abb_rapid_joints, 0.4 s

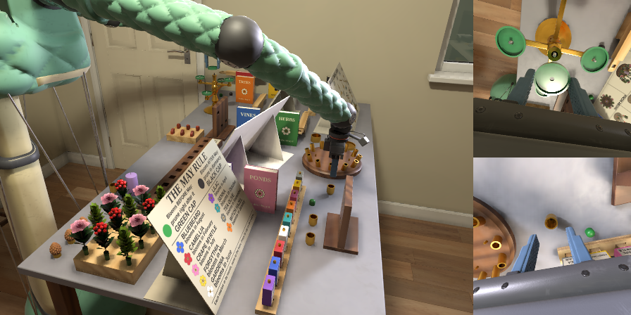R joints 60 70 -93 67 -87 57 -123, 690 -799 104, 0 0 -100, -86 -50 0, 44. L joints 67 28 -77 75 70 -86 -104, 916 129 265, 0 0 -100, 50 -86 0, 54. Torso joints 935. Base. Camera -334 -1381 750, 61 64 -47, 73 -69 0
T_ROB_R: MoveAbsJ [59.9,69.6,-93.1,67.1,-87.4,56.6,-123.2], vmax, fine, tool0;
T_ROB_R: g_MoveTo 44.3;
T_ROB_L: MoveAbsJ [67.4,27.9,-77.0,75.1,70.0,-86.2,-104.3], vmax, fine, tool0;
T_ROB_L: g_MoveTo 54.2;
Set_torso [935.3];
Set_base [0.0,0.0,0.0];

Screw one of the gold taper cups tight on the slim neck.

T_ROB_R: MoveAbsJ [56.7,66.1,-92.8,62.1,-86.0,53.9,-125.2], vmax, fine, tool0;
T_ROB_L: MoveAbsJ [67.4,27.9,-77.0,74.9,70.0,-86.2,-104.5], vmax, fine, tool0;
T_ROB_L: g_MoveTo 45.0;
